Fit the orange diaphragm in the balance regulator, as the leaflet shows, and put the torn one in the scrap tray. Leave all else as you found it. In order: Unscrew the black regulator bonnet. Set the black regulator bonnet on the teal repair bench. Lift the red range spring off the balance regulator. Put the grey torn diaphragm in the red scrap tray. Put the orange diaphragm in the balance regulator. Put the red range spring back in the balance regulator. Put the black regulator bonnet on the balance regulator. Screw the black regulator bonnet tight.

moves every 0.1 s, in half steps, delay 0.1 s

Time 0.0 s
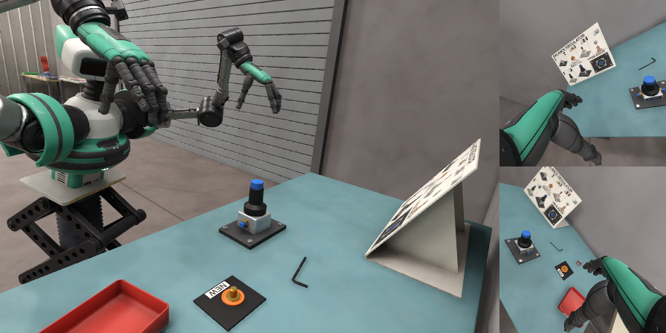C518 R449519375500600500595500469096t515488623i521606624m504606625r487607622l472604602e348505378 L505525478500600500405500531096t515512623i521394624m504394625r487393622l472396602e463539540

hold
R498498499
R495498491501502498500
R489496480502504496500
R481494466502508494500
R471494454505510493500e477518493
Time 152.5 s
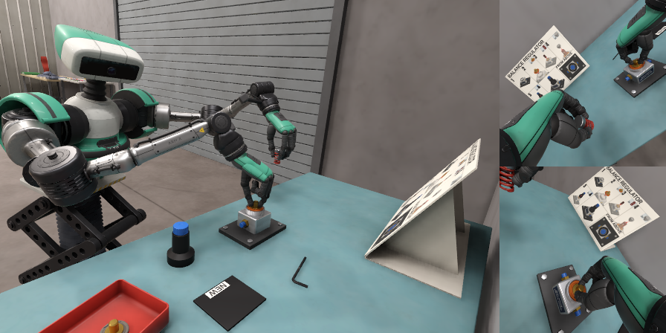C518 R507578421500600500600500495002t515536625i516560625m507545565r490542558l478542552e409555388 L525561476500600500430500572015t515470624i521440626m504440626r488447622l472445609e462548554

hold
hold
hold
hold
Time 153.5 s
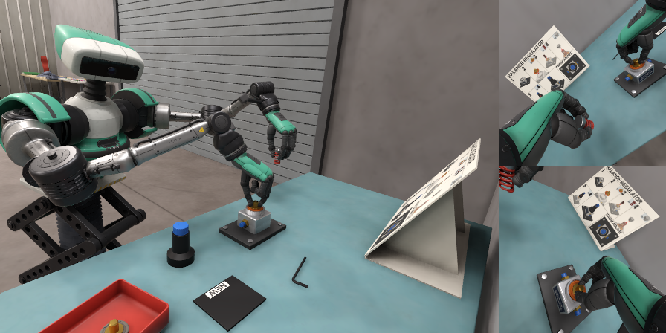C518 R507578421500600500600500495002t515536625i516560625m507545565r490542558l478542552e409555388 L525561476500600500430500572015t515470624i521440626m504440626r488447622l472445609e462548554

R501502503
Lt498490497i501505498m500505498
R498502499
R498502499
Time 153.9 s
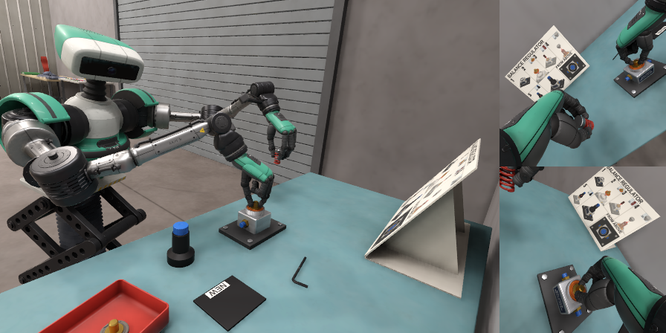C518 R507579421500600500600500495001t515536624i516560625m507545565r490542558l478542552e409556388 L525561476500600500430500572015t514470624i521441625m504440626r488447622l472445609e462548554

R500502500 Lt500490497i499503499
R500504500
hold
R500500500
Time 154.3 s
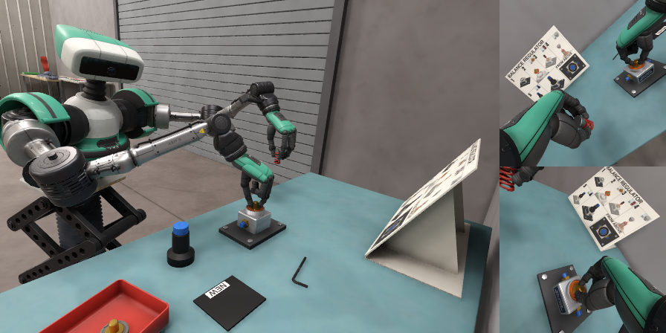C518 R507579421500600500600500495002t515536625i516560625m507545565r490542558l478542552e409556388 L525561476500600500430500572015t513469624i521441625m504439626r488447622l472445609e462548554

hold
Lt502491497
hold
hold
hold
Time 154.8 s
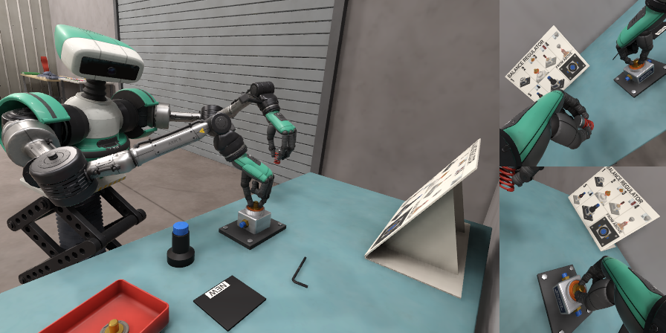C518 R507579421500600500600500495002t515536625i516560625m507545565r490542558l478542552e409556388 L525561476500600500430500572015t515469624i521440625m504439626r488447622l472445609e462548554

Rt501505498i501496499
R497500501t500501500i500499500
Rt500499500i500501500
Rt500499500i500501500
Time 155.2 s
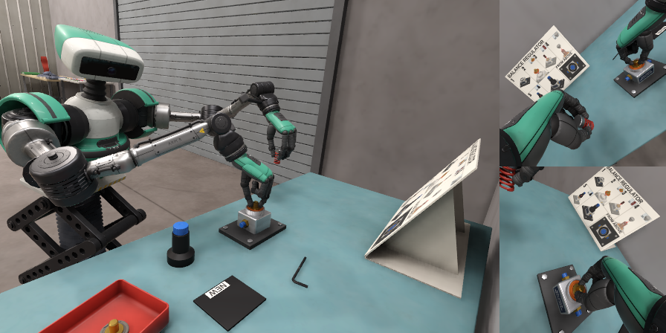C518 R507579421500600500600500495002t515535624i516560626m507545565r490542558l478542552e409556388 L525561476500600500430500572015t515469623i521440625m504439626r488447622l472445609e462548554

Rt500498500i500502500
Rt500497500i499503500
Rt500496500i499505500
hold
R500498500t500497500i500502500m500500501r500500501l500500501
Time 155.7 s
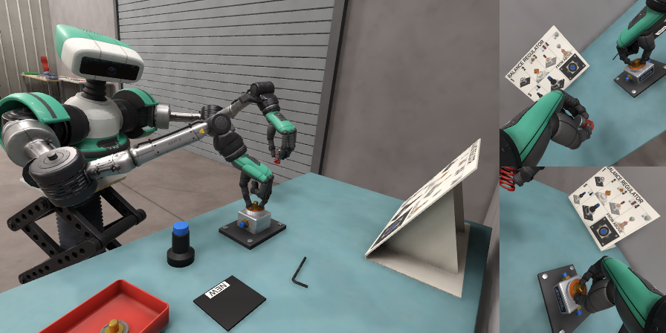C518 R507579421500600500600500495009t515531625i515565626m507544565r490542558l478542552e409556388 L525561476500600500430500572015t515469623i521440625m504439626r488447622l472445609e462548554

Ri500499500m500498504r500500503l500500503
Rr500500504l500498505 Lt501491498i500504499m500507497
R500496500m500499504r500500504
R500492500
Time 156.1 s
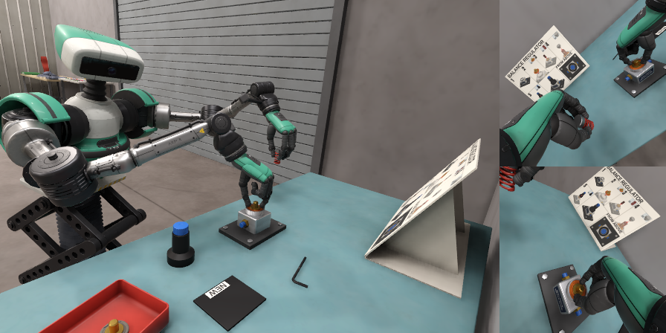C518 R507579421500600500600500495010t515529625i515565626m507542568r490542561l478540556e409556388 L525561476500600500430500572014t515469624i521440625m503440626r488447622l472445609e462548554

R500488500m500500502r500500502l500500502
R500486500m500500502r500500502
R498484499m500500502
R498480499m500500502r500499502l501500501
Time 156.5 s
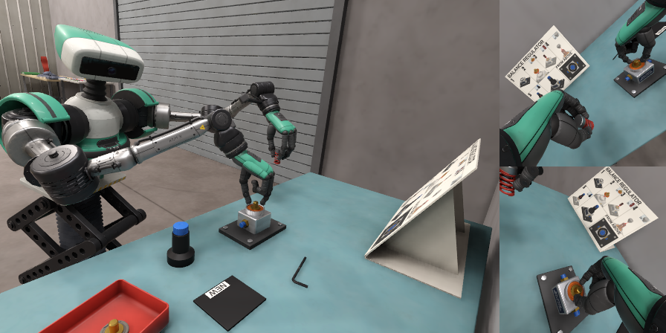C518 R507576421500600500600500495010t515529625i515565626m507542571r490542564l478540558e410555388 L525561476500600500430500572014t516469624i521440625m503440626r488447622l472445609e462548554

R498478499m500500502
R497480497
R495480496m499501502l500499501
R493482495r500500501
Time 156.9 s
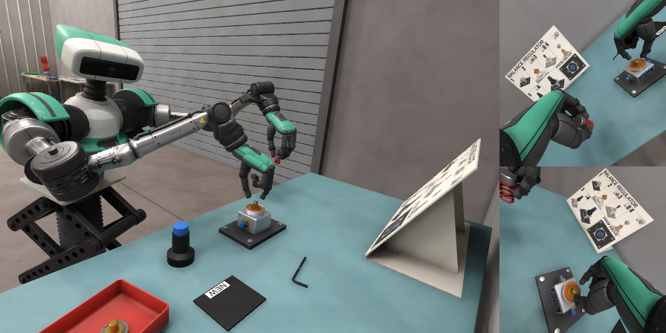C518 R507572421500600500600500495010t515529625i515565626m507542573r490541565l479540559e410553388 L525561476500600500430500572014t516469624i521440625m503440626r488447622l472445609e462548554

R492486494
R494488493
R495490496
R496492498
